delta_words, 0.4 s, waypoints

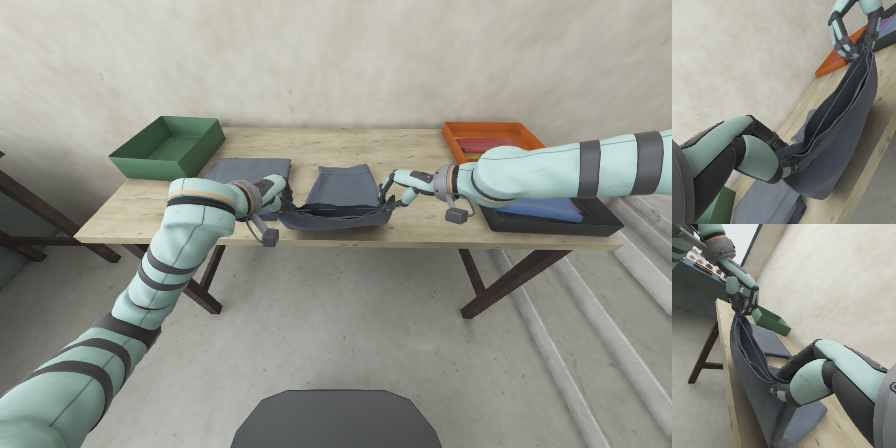R 103 340 336, -41 91 5, -65 -33 69, 0, tips 12 32 104, 16 45 105, 4 45 105. L -105 341 335, 13 94 33, -32 35 -88, 0, tips 13 -32 104, 16 -45 105, 3 -45 105. Base. Head 0 40. Camera 1317, 0 77 64, 100 0 0

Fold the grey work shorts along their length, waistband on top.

R down 1 away 1 tipaway 0 close 1t502516494i501488495m500495498 L down 1 away 2 tipaway 1 close 1t502483493i500512495m500504497 B459493500
